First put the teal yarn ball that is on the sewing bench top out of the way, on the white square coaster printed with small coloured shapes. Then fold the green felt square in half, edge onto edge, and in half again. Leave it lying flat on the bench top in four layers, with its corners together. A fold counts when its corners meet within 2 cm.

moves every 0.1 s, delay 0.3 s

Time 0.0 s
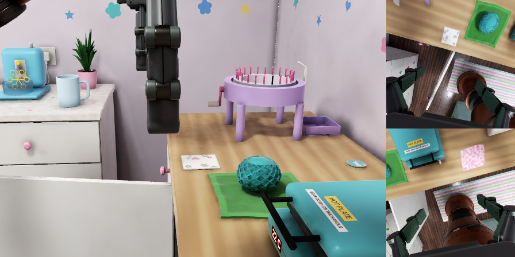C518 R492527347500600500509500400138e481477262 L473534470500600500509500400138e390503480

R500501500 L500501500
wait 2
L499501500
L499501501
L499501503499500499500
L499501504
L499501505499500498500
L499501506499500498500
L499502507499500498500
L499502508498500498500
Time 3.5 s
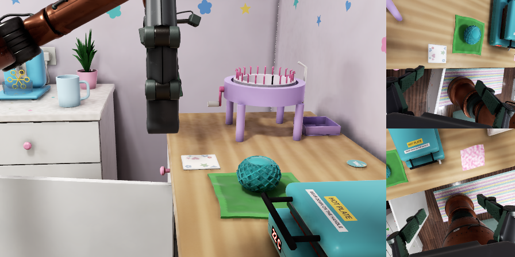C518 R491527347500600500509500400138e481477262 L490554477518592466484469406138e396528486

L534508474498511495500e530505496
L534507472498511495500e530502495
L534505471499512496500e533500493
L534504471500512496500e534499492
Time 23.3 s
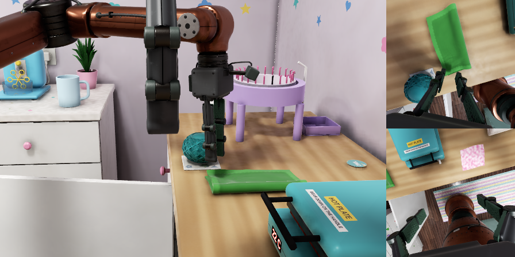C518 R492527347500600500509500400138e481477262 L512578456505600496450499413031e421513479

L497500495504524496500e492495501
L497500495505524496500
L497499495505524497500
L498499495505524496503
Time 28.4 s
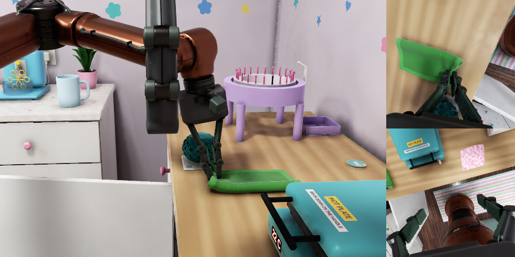C518 R491527347500600500509500400138e481477262 L512588452516599501402516489005e417514481

L544488504499500510500
L545495504499500510500
L545500504500500510500
L541506504500500509500e558508456
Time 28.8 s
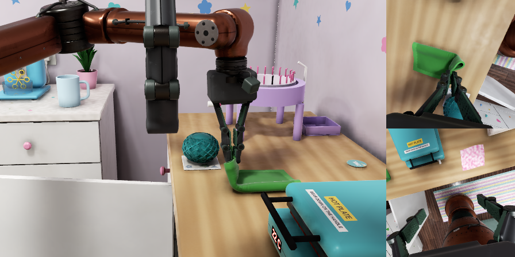C518 R491527347500600500509500400138e481477262 L525579454502600499401502488005e439517472

L536510503501500507500
L530513503501500505500
L526515503501500503500
L522516503501500503500
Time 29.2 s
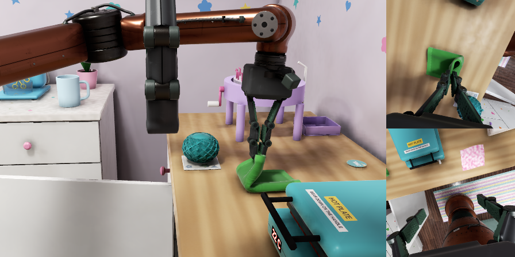C518 R491527347500600500509500400138e481477262 L537578455492600498401492488005e453519462

L519516502
L513511502
L507506501500500501523
L502502501500500500500
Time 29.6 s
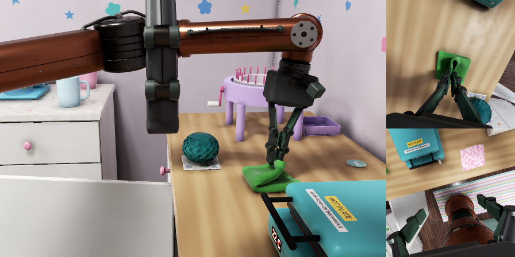C518 R491527347500600500509500400138e481477262 L547583456486599498402486488005e468523447

hold
hold
hold
hold
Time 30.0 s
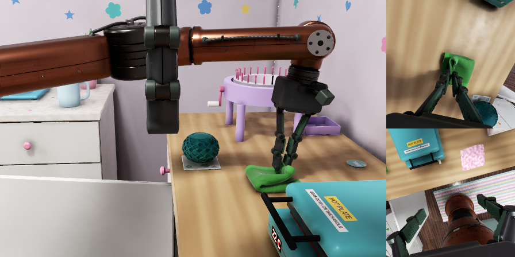C518 R491527347500600500509500400138e481477262 L550585456485599498402485488016e471524444

hold
hold
L506499502501500498500
L513496503502500496497
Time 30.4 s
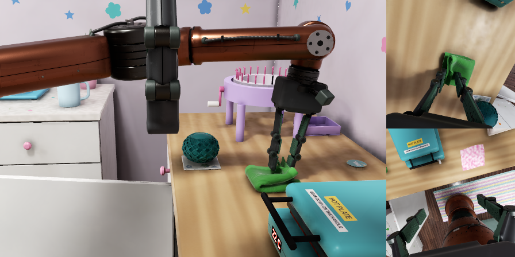C518 R491527347500600500509500400138e481477262 L550585456485599498402485488028e471524444

L516487500502500495500
L513480494502500494482
L505480485501500496500
L496487477500500498479
L492495472499500500500e490494514
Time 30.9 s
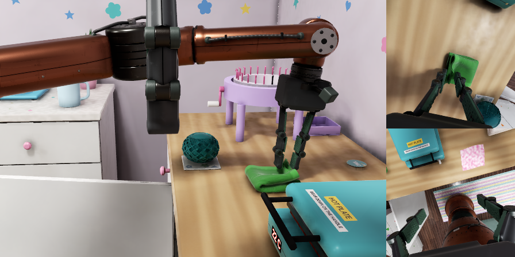C518 R492527347500600500509500400138e481477262 L554582456490599500401490488022e472523441

L491500473498500502500e491495510
L493501481e494496505
L495500490499500501500
hold
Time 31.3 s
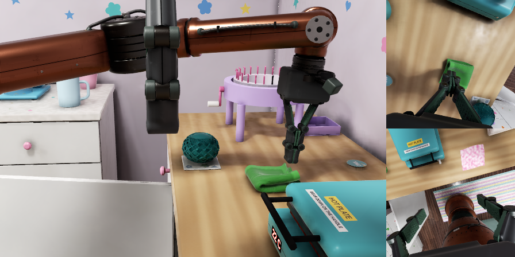C518 R492527347500600500509500400138e481478262 L552578448491600500401491488000e469521446

hold
hold
hold
L502502507500500500510
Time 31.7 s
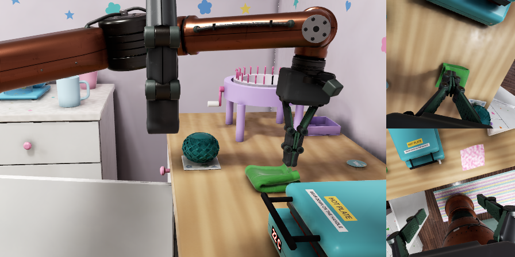C518 R491527347500600500509500400138e481477262 L551578446490600499401490488000e468520447

L504502515500500499522
L506502523
L507503527500500499529
L507503528500500499500
L507505526501500499514
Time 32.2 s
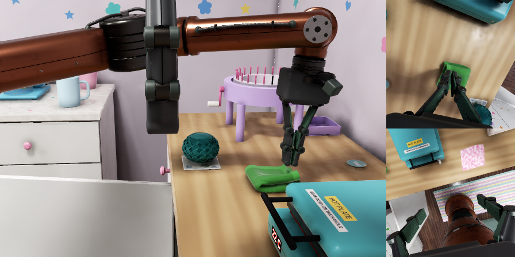C518 R491527347500600500509500400138e481477262 L552579449491600499401491488012e469521445

L505510519501500499500
L503514511
L501517505
L500518502
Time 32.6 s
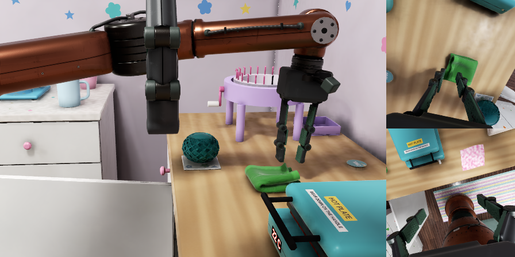C518 R491527347500600500509500400138e481477262 L555580458491600498401491488034e473522440

L500518501
L500517500
L500512500
L500507499
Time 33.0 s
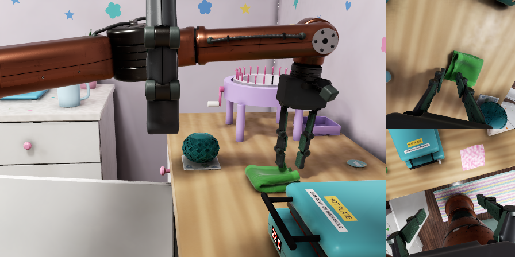C518 R491527347500600500509500400138e481477262 L555585459492600499401492488034e473525441

hold
hold
hold
L500501500500500500466
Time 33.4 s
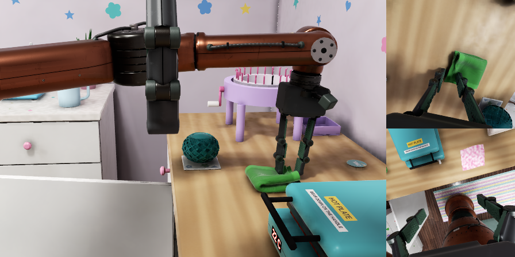C518 R491527347500600500509500400138e481477262 L555588459492600499401492488034e473526441

hold
hold
hold
hold
hold
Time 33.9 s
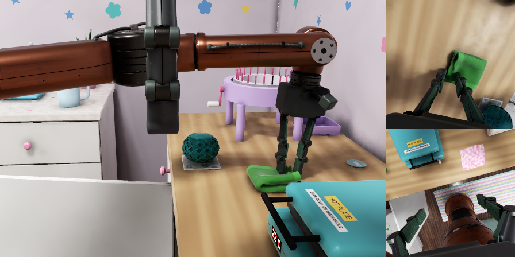C518 R491527347500600500509500400138e481477262 L555588459492600499401492488024e473526441

hold
hold
hold
hold
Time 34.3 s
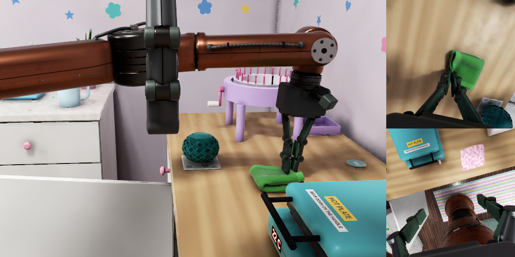C518 R491527347500600500509500400138e481477262 L555588459492600499401492488005e473526441

L497492499
L494483499500500499500
L488474498500500498500e479483527
L480471498500500497500e469480538
L471473497500500497500
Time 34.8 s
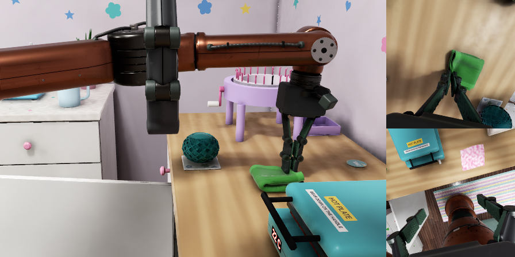C518 R492527347500600500509500400138e481478262 L555586459492600499401492488005e472525442

L465477496500500496500
L460485495499500496500
L457491494499500496500
L460497495
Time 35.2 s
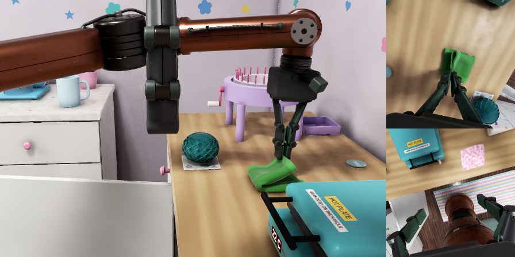C518 R491527347500600500509500400138e481477262 L547578458496600500401496488005e461520455

L467499495499500498500
L479501497
hold
hold
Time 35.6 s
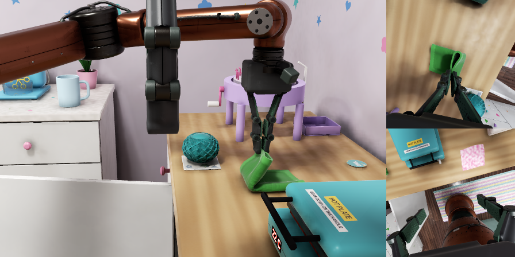C518 R491527347500600500509500400138e481477262 L535575457500600500401500488005e447517467

hold
hold
L508503501500500502500
L516505502500500504500
L526509503500500507500
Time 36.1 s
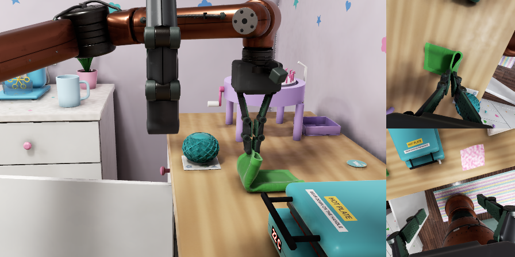C518 R491527347500600500509500400138e481477262 L532575456500600500401500488005e444517469

L532512503500500508500e547508462
L531513503500500507500e547507459
L528513503500500505500
L524514503501500503500
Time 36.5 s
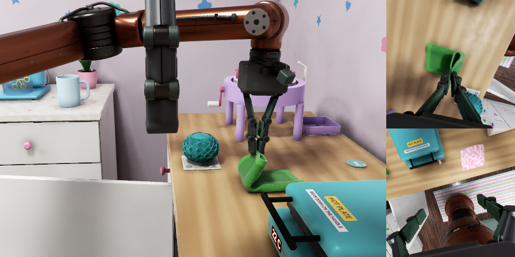C518 R491527347500600500509500400138e481477262 L537577457495600499401495488005e454519462

L522515503501500502500
L520515503
L517513502501500501500
L511508501
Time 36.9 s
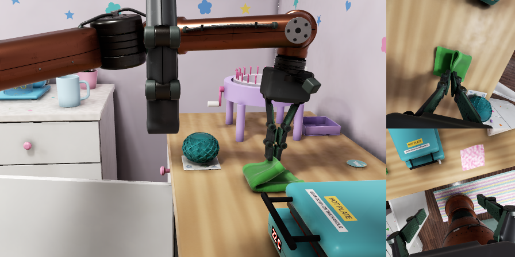C518 R491527347500600500509500400138e481477262 L546581458488599498401488488005e466522450

L506504500501500500524
L502502500
hold
hold
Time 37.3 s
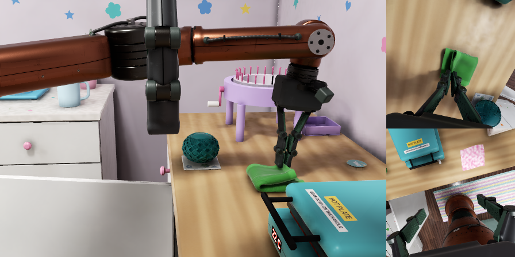C518 R492527347500600500509500400138e481477262 L552585459487599498402487488005e472524441

hold
hold
L501500500
L505499502501500497500
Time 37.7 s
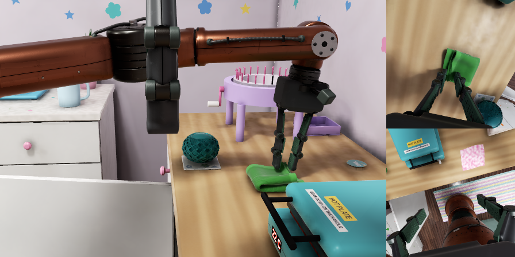C518 R491527347500600500509500400138e481477262 L552585459487599499402487488028e473524441

L510497503502500495500
L513491503503500493500
L512485500503500493490
L507482490
